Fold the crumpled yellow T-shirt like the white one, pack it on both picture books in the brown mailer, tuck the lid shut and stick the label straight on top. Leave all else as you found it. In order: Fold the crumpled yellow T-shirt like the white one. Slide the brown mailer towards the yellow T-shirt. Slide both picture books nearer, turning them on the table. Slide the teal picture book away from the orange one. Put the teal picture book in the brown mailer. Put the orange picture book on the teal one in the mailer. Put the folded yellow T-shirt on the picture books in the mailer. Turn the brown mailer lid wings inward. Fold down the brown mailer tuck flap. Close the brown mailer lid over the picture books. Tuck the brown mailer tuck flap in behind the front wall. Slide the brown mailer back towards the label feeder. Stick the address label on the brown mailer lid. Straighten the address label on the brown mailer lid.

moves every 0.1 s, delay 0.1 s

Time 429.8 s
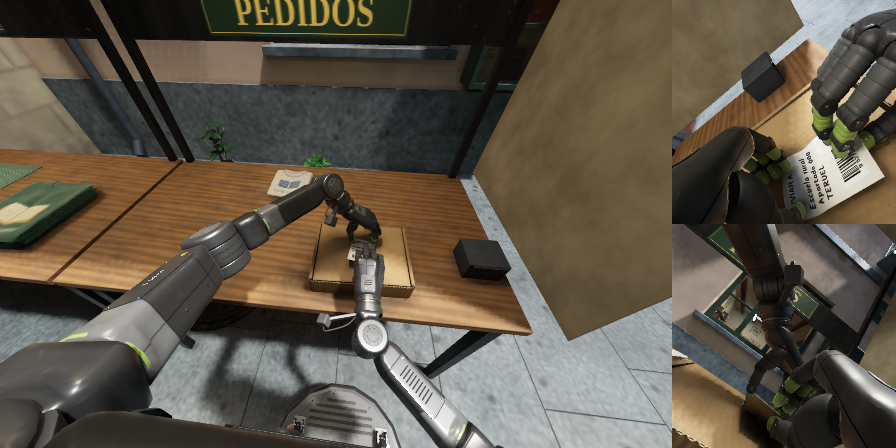C546 R515635342504555584502416555015t516532624i520561625m504562625r488559621l472561609e567635231 L519640365502600500400502507036t516477624i521426626m504426625r488425621l473423609e441588314

R499500473t500499501e507500481
R499501475t500502501e507499483 Lt497504500
R500504475e508498482
R501507475 Lt497504500
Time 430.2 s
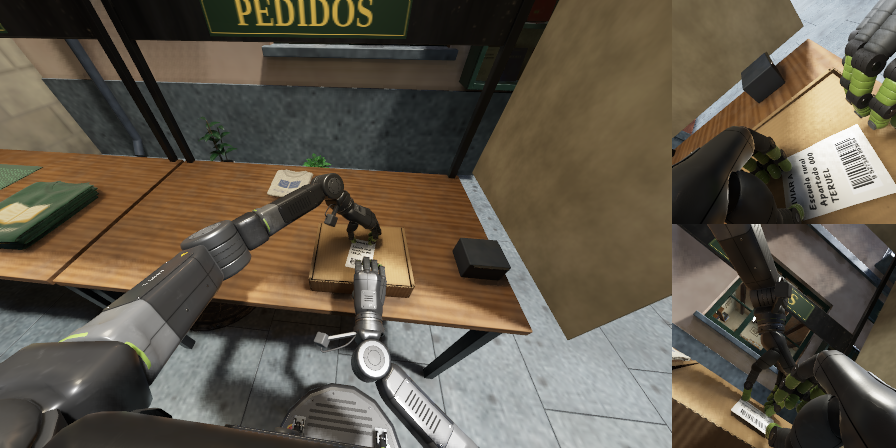C546 R515634332504555584502416554022t515527624i521564625m504565625r488565622l472567609e569635224 L519640365502600500400502507037t515478624i521426626m504426625r488425621l473423609e441588315

R502513477 Lt497505501
R503517481
R505520488 Lt498506501
R507520495
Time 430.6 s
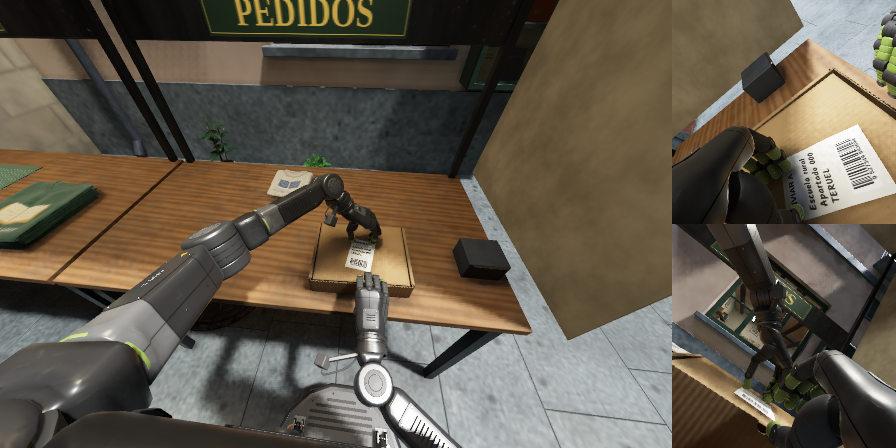C546 R515638323504554584502416554021t515529624i521564625m504565625r488565622l472567609e572634217 L519640365503600500400503507037t515478624i521426626m504426625r488425621l473423609e441588315

R509519500
R508517501 Lt498506501
R507513501 Lt498507501
R505510501
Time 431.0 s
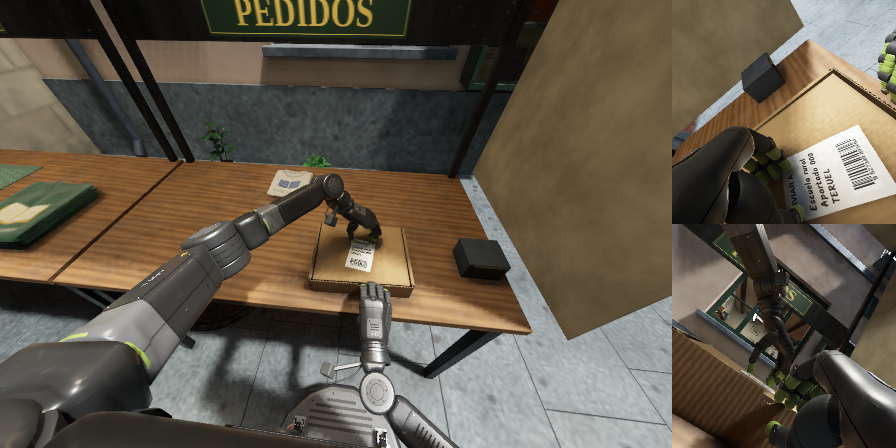C546 R518646322504554584502416554021t515529624i521564625m504565625r488565622l472567609e575633216 L519640365503600500400503507038t515479624i521426626m504426625r488425621l473423609e441588315

R503506501
Lt498507500
hold
Lt498507500
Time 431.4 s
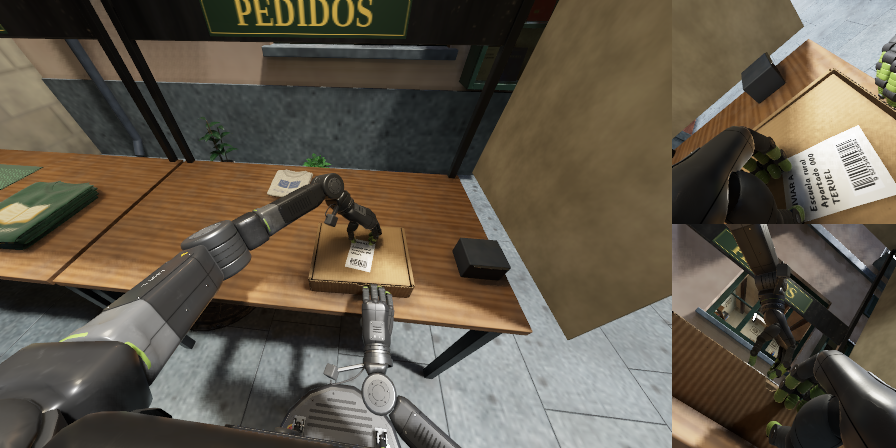C546 R520649322504554584502416554021t515529624i521564625m504565625r488565622l472567609e576633217 L519640365503600500400503507038t515479625i521426626m504426625r488425621l473423609e441588315

Lt498508500
Lt498508501
hold
R498500502
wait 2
Lt498508501
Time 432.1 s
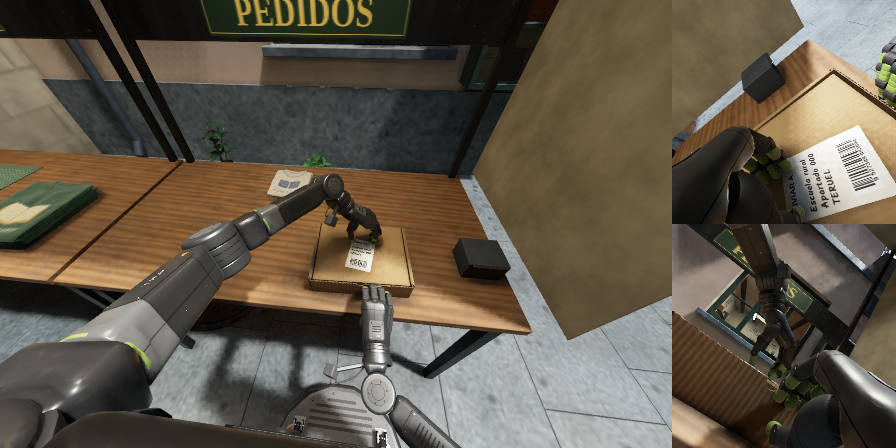C546 R519649322504555584502416555021t515529624i521564625m504565625r488565622l472567609e575633217 L519640365503600500400503507039t515480624i521426626m504426625r488425621l473423609e441588315

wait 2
L496506500500499500500
L496506500500497500500t498509501
L495506501500496500500
L496506501500496500500t499509500
L495506501500496500500
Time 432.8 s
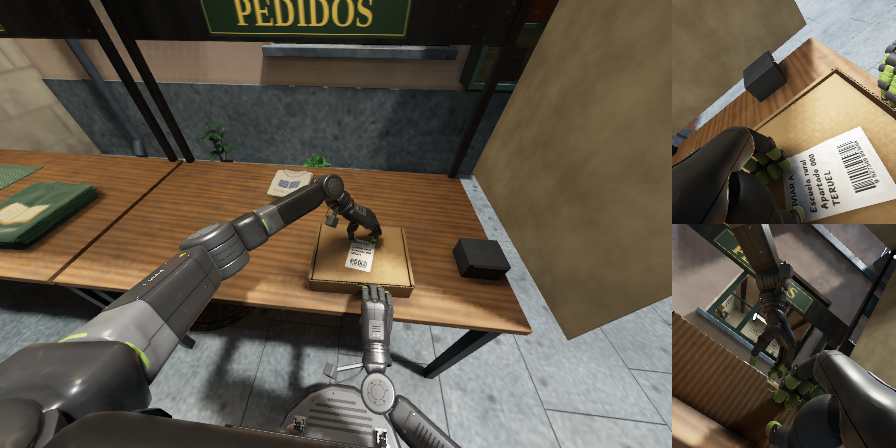C546 R519649322504555584502416555021t515529624i521564625m504565625r488565622l472567609e575633217 L519640365502600500400502505039t514480625i521426626m504426625r488425621l473423609e440588315

L495506501500496500500t500509500
L495505501500496500500
L496505500499495500500
L496505500499495499500
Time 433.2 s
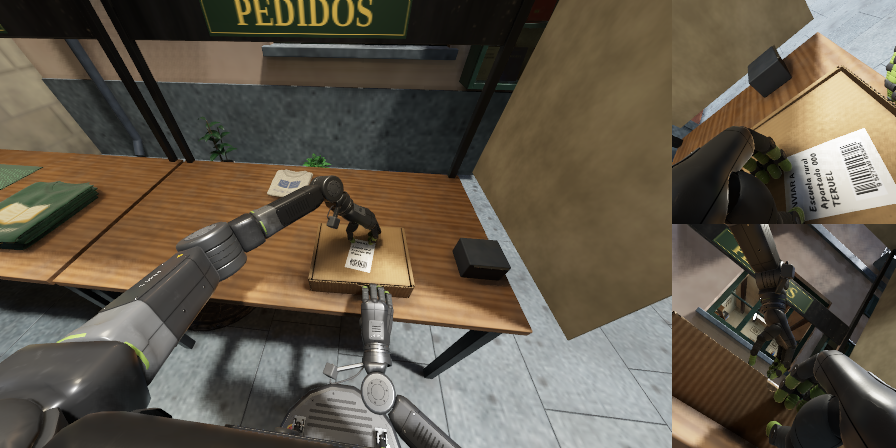C546 R519649322504555584502416555021t515529624i521564625m504565625r488565622l472567609e575633217 L518640365502600501400502500040t514481624i521426626m504426625r488425621l473423609e438588314

L496505499500496499500
L496505499500496500500t501507501
L496505499500496500500t502507501
L496504500499495500500t502504501
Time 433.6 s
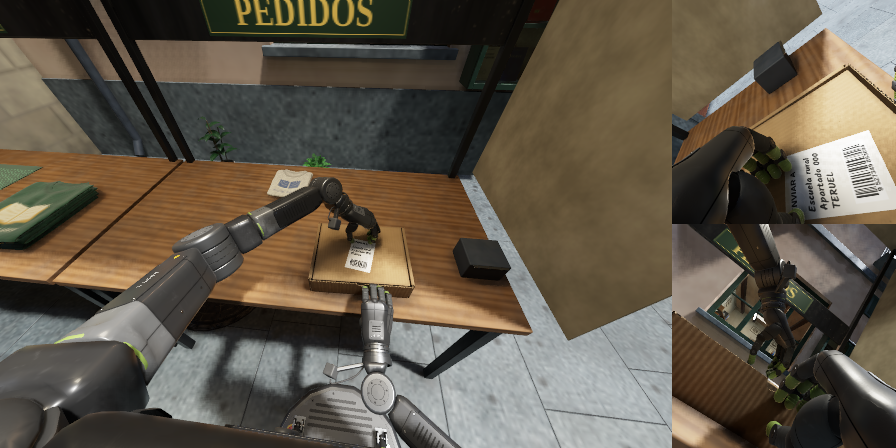C546 R519649322504555584502416555021t515529624i521564625m504565625r488565622l472567609e575633217 L518640365502600501400502494042t513483624i521426626m504426625r488425621l473423609e437589314

L496504500499496500500
L497504499500497500500t503503501
hold
hold
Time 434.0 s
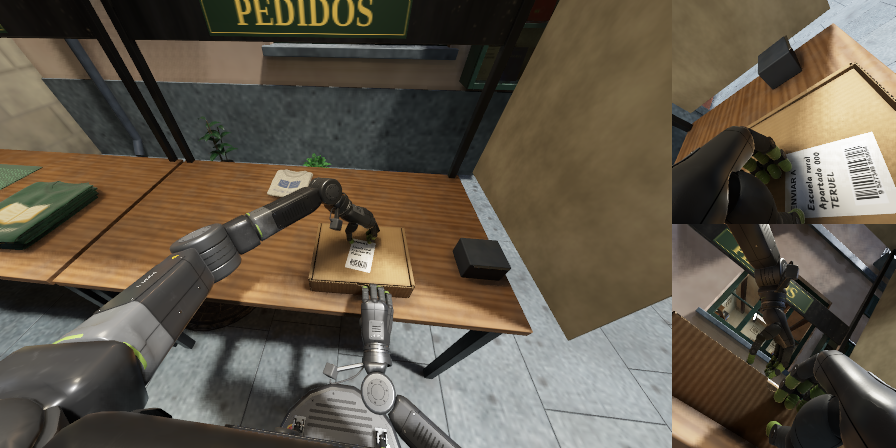C546 R519649322504555584502416555021t515529624i521564625m504565625r488565622l472567609e575633217 L518640365502600501401502489041t513482624i521426626m504426625r488425621l473423609e436589314

Lt504503501
hold
Lt504502500
L498502499t504502500
L497497498
L497492498499501499500t504502500
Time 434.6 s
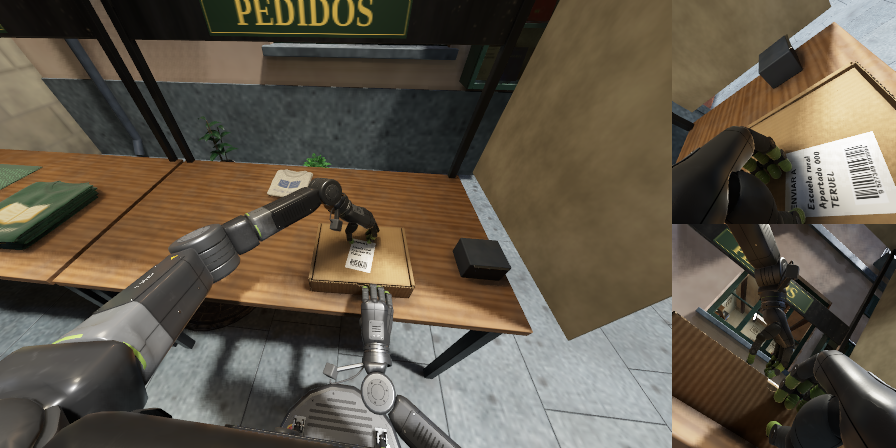C546 R519649322504555584502416555021t515529624i521564625m504565625r488565622l472567609e575633217 L517640365502600501401502489041t515482625i521426626m504426625r488425621l473423609e435589313

L498489499500502498500t501500500e496494502
L496490500500505498500t498498500e496494502
L491495499500507498500t497497500
L484499498500509498500
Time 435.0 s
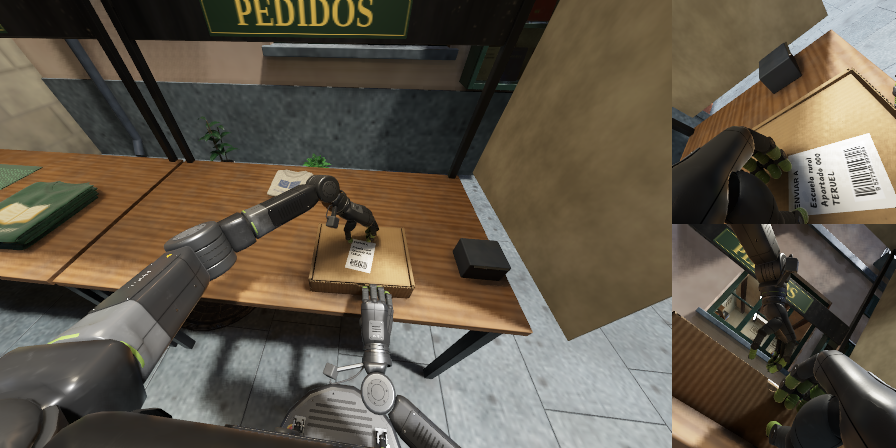C546 R519649322504555584502416555021t515529624i521564625m504565625r488565622l472567609e575633216 L516637365504600501400504493041t517482625i521426626m504426625r488425621l473423609e434588314

L479500497500510498500
L476501496500510498500
L475502496500509498500
R500499500 L477503496500507498500
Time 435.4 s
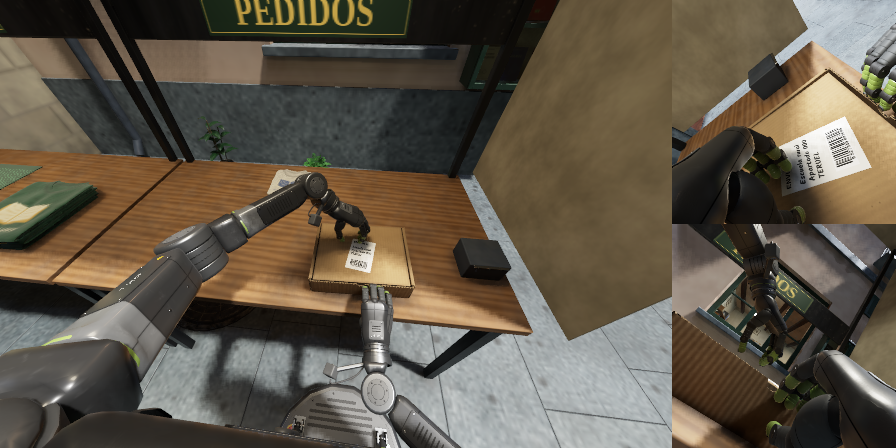C546 R519649322504555584502416555021t515529624i521564625m504565625r488565622l472567609e575633216 L509637364506600500400506505039t515481625i521426626m504426625r488425621l473423609e430588313

L481502497500505499500
L488502497
L494501499
hold
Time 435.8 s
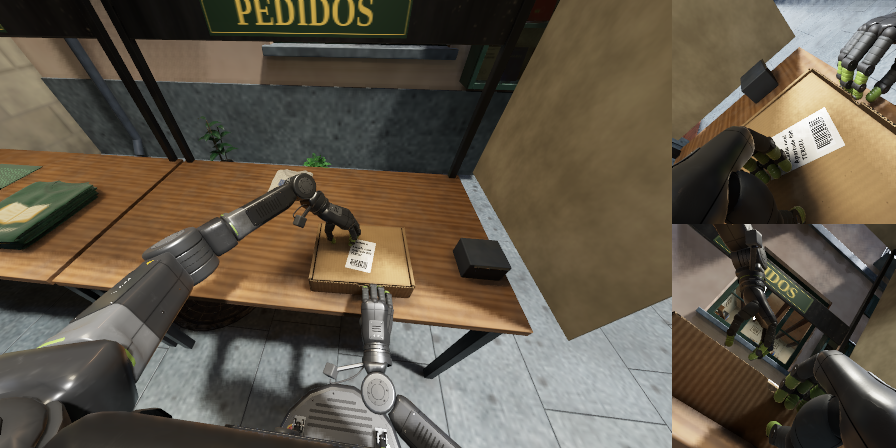C546 R520649322504555584502416555021t515529624i521564625m504565625r488565622l472567609e576633216 L502638363508600500401508511039t515481625i521426626m504426625r488425621l473423609e425589311

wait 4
Rm500501501 L501499499
hold
hold
hold
Rm499502500 Lt509507500i500491500m500492500r500491500l500495500
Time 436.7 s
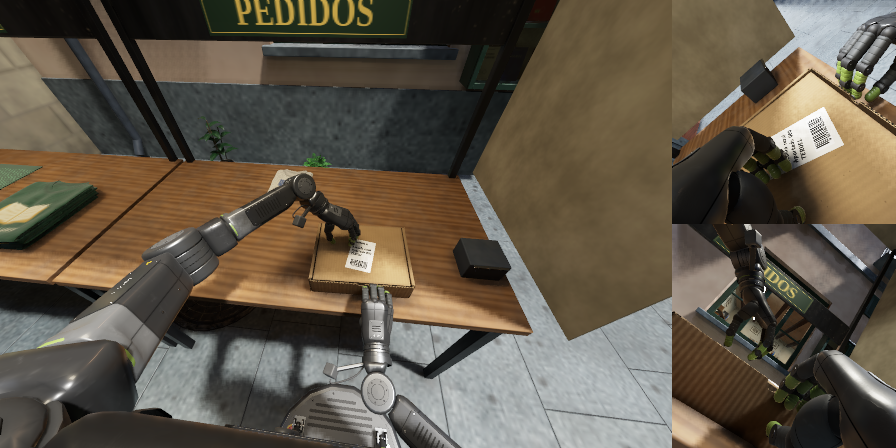C546 R519649322504555584502416555021t515529624i521564625m504565626r488565622l472567609e575633217 L502638363507600500401507511039t515481625i521426626m504426625r488425621l473423609e425590311

Lt511522500i499486501m500487502r500487501l502492499
Lt510522500i500486500m500486502r500487501l502488498
Lt510524497i500486499m500486501r500487500l500488497
Lt510522494i501486498m500486500r499486499l498489497
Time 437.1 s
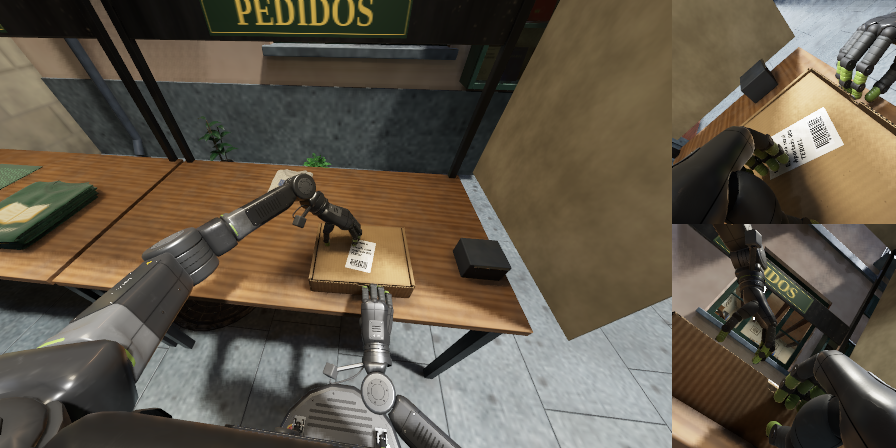C546 R519649322504555584502416555021t515529624i521564625m503565625r488565622l472567609e576633216 L502638363507600500401507511073t525500625i521412626m504413627r488412622l474413608e425590311

Lt510520493i501486498m500486500r499486498l497489496
Rm501501500 Lt510517492i501486496m500486498r499486497l497489496
Lt509515490i501487496m500486497r499487496l498489495
Lt510511492i500490497m500486497r500490497l498492496
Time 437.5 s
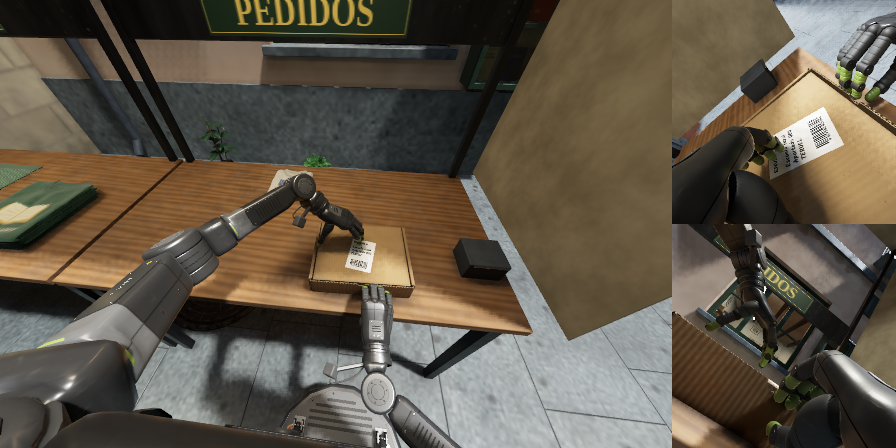C546 R520649322504555584502416555021t515529624i521564625m504565625r488565622l472567609e576633216 L502638363507600500401507511096t538524617i522395623m504395626r487395620l471399603e425590311

Rm500502501 Lt509506494m500488497r500493498l498493496
Li500496499m500491498r500496499l498495497
Lt510503494i501495498m500492498r500496500l499496497
Lt511501495i501494497r500497500
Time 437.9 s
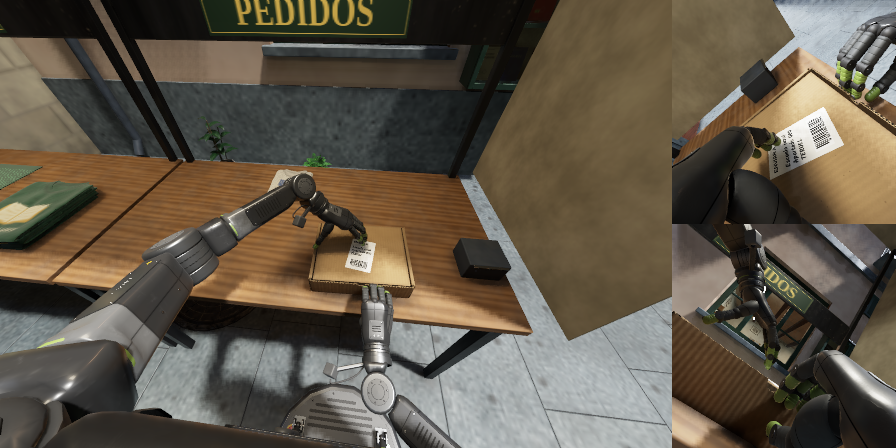C546 R520649322504555584502416555021t515529624i521564625m504565625r488565622l472567609e576633216 L502638363507600500401507511096t549531610i522385620m504381623r486386617l469390599e425590311

L500499500502501501500t510500496r500497500
L501499500505500504500t508500497r500496499
Rm500501501 L501499499508500507500t511499495
L501499498510500508500t512499493
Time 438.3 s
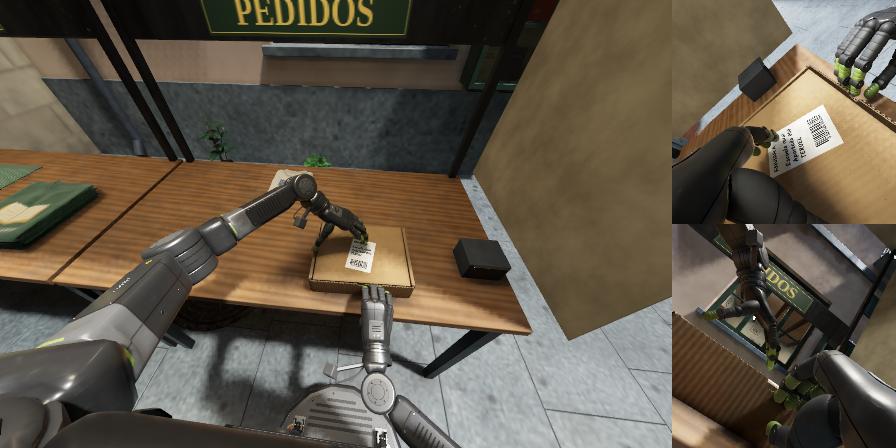C546 R520649322504555584502416555021t515529624i521564625m504565625r488565622l472567609e576633216 L502638363504600504401504512096t561529606i523380618m504377622r486381617l469389597e425589311

L500500499509500507500t511501492
L500501500
L500503500
L500504500
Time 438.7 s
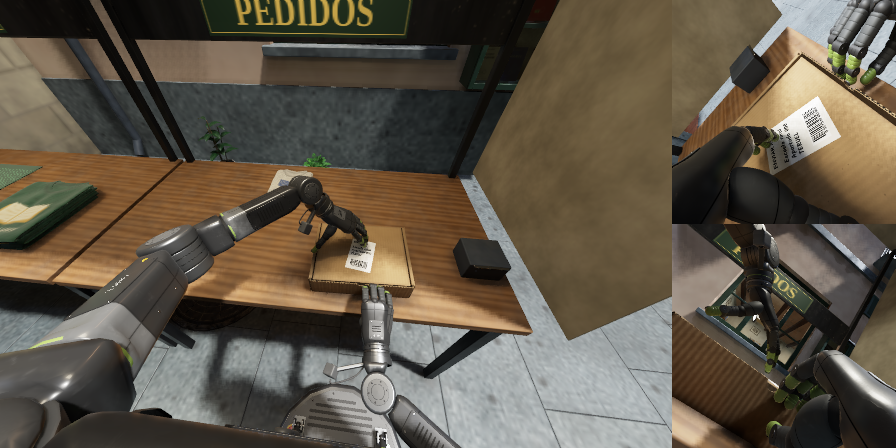C546 R520649322504555584502416555021t515529624i521564625m504565626r488565622l472567609e575633217 L502639363497599513401495511096t574529598i523380618m504377622r486380617l469389597e423588312

L500505500
L500504500
Rm500502500 L500503499
hold
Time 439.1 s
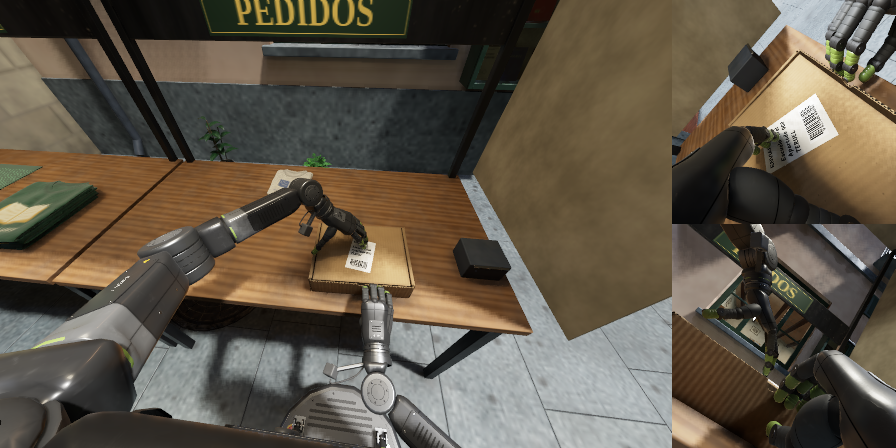C546 R520649322504555584502416554021t515529624i521564625m504565626r488565622l472567609e575633216 L502641363497599513401496511096t574529598i523380618m504376622r486380617l469389597e423589311

hold
Lm501501500
Rm500501500
Lm502502501
L501501500502500500500
L501502500504501500500m503502502
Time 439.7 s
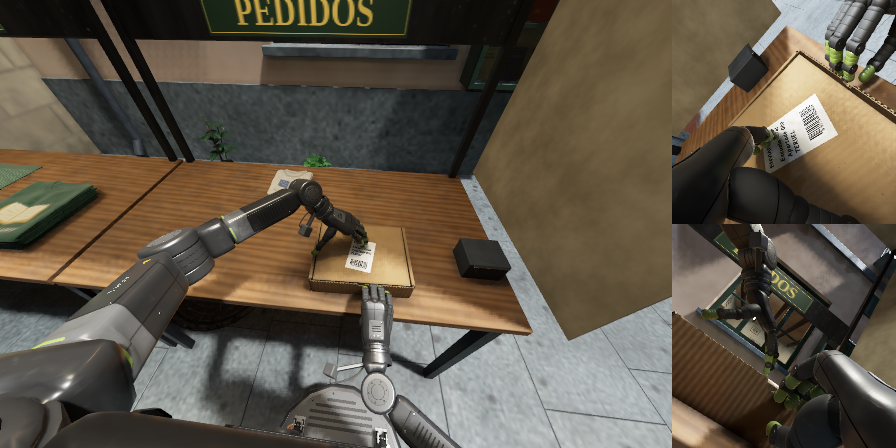C546 R520649322504555584502416555021t515529624i521564625m504565625r488565622l472567609e576633217 L502641363497599513401496511096t574529598i523380618m504376621r486380617l469389597e423589311

L500503499505501500500
L500504498505501500500m501501501
L500505498505500500500m499501501
L500505498505500501500m499501500
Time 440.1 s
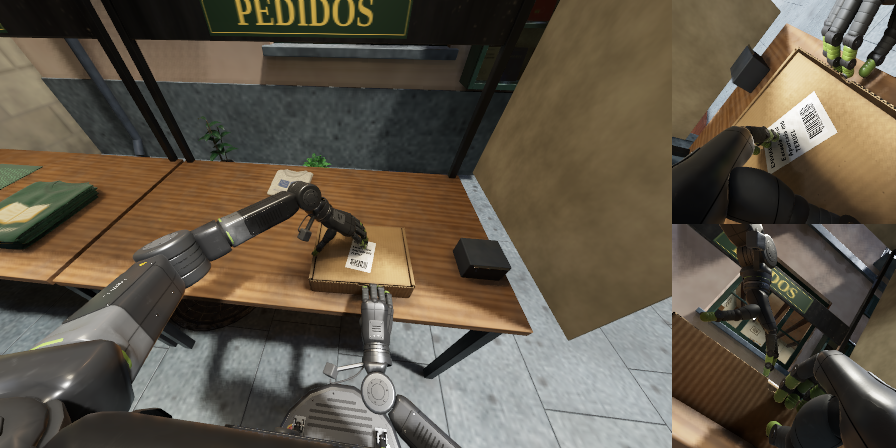C546 R520649322504555584502416555021t515529624i521564625m504565625r488565622l472567609e576633217 L502641363500598519401497512096t574529598i523380617m505377622r486380617l469389597e421590310

Rm500501501 L500505500503499502500m498501500e496498500
Rm500500501 L500504501502497502500m498501499
Rm500499500 L499503502500496502500
L498503502500495502500m498503501
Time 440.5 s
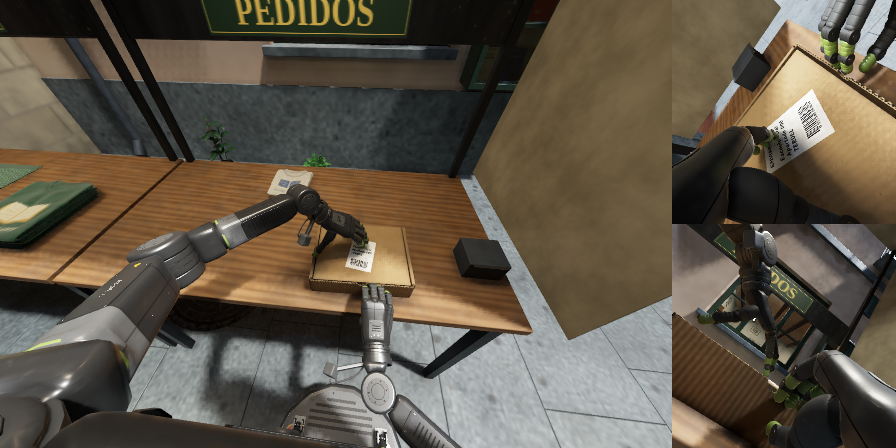C546 R520648322504554584502416554021t515529624i521564625m504566626r488565622l472567609e576633217 L502641363500597524400498510096t574529598i523380617m504375621r486380617l469389597e419590310

L498502502500495502500i499501501m499505503
L498502502500495502500i499503502m500507505
L498502502500496502500i498505503m501506505
L498503502500495502500i499504502m501507505
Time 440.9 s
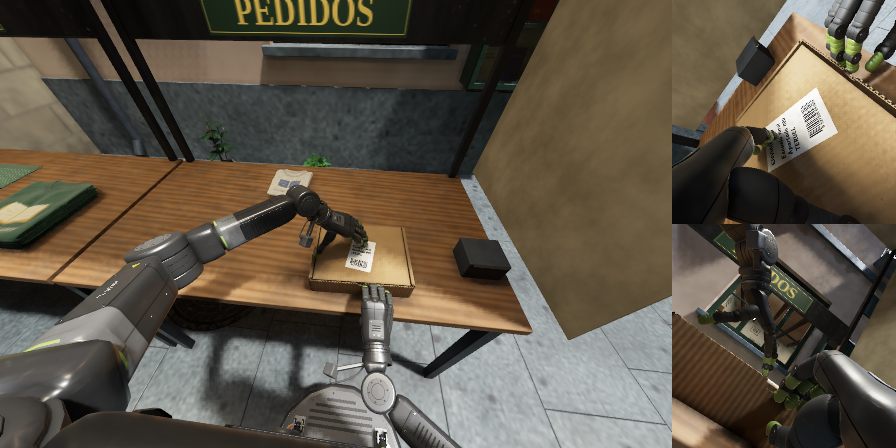C546 R520648322504555584502416555021t515529624i521564625m504565625r488565622l472567609e576633217 L502641364499597523400497504096t574529598i522381618m504375621r486380617l469389597e418590309

L498503502500495502500i499501501m501510504
L497504502500495502500i501497498m499509503
R500500501 L497504502499495503500i502495497m498506502
L497504502499495503500i502494496m496505501
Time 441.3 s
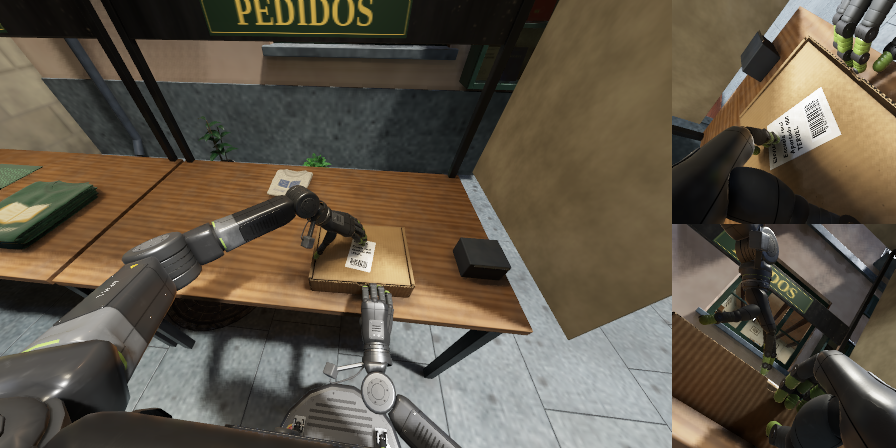C546 R519648322504555584502416555021t515529624i521564625m504565625r488565622l472567609e575633217 L502641364498597523400498499096t574529598i522382619m505375622r486380617l469389597e417590309

L497503502500495503500i501497499m495505501
L498503502500495502500i499500500m495505501
L498503502m497506502
Li499502501m501507502
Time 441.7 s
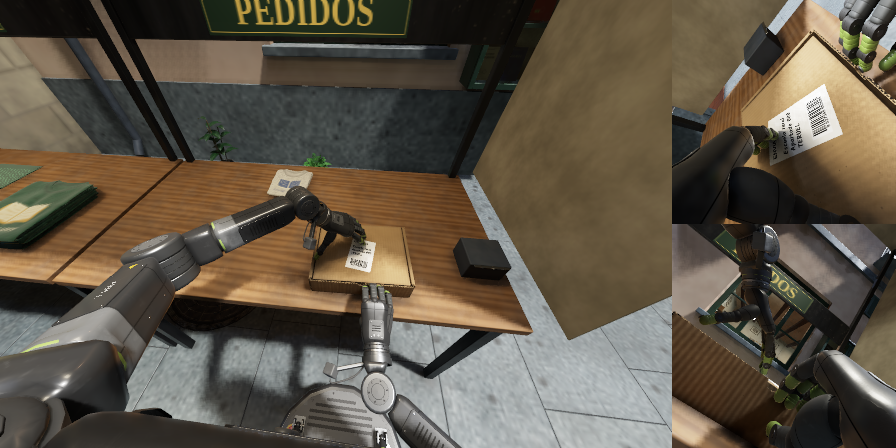C546 R519648322504555584502416555021t515529624i521564625m504565625r488565622l472567609e576633217 L501641364496597523400497494096t574529598i523378616m501376621r486380617l469389597e417590309

Li500502501m504508503
Li500505503m506509504
Li500505503m508509504
R500496499 L498499500i500505503m509508504
R500490496499500500500 L497494500i500504502m508507504
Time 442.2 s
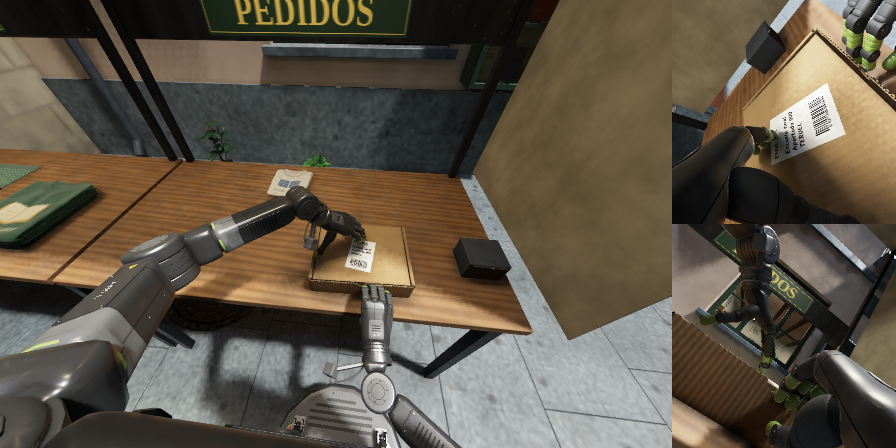C546 R519648322504555584502416555021t515529624i521564625m504565625r488565622l472567609e575633217 L501641364496597523400498493096t574529598i523382618m504377622r486380617l469389597e417590309

R500486494 L496488499i501501501m505506504
R499485493499500500500 L496484499i501497498m502504502
R499488494499500500500e502498497 L497484499i500495498m496497499
R500493497 Lm494495497
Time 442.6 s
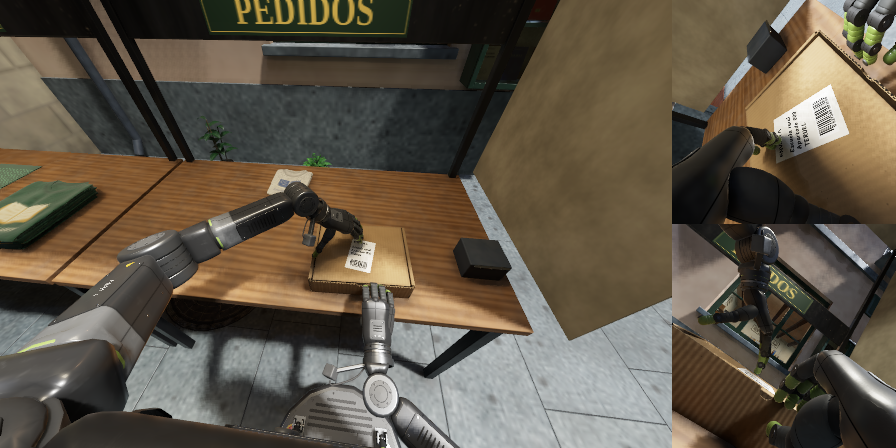C546 R519644320504555583502417555021t515529624i521564625m504565625r488565622l472567609e576632214 L500638364495597523400496493096t574529598i523384620m510383625r486380617l469389597e416588309

Li499498499m495495497
hold
L500499500
R500499500
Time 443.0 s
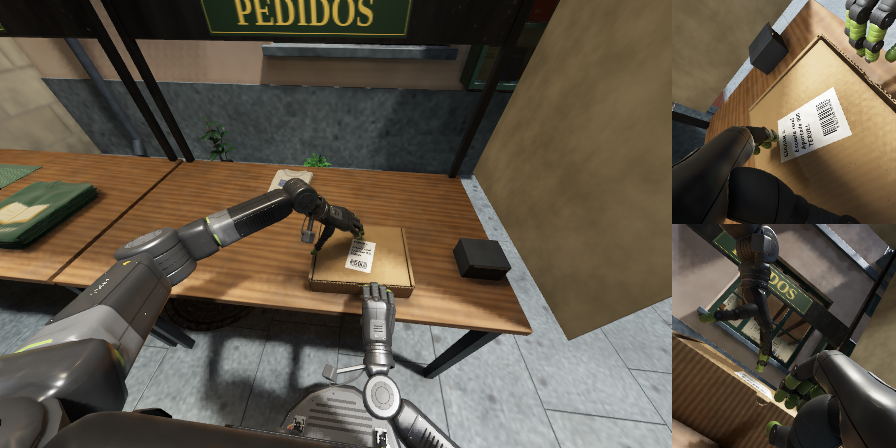C546 R519643320504556583502417556021t515529624i521564625m504565625r488565622l472567609e576632214 L499636364494597523400496493096t574529598i523380618m504377622r486380617l469389597e416587309

hold
hold
R500499499 L500499500
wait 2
R500494500497501501500t500494500i500506500m500506500r500506500l500506500 L498496498499500497500t468492519i499517507m500522503r501516505l503506505
R500489502495502501500t500491500i500510500m500509500r500509500l500509500 L495492497498501493500t441473526i499522508m500528503r501522505l503510507
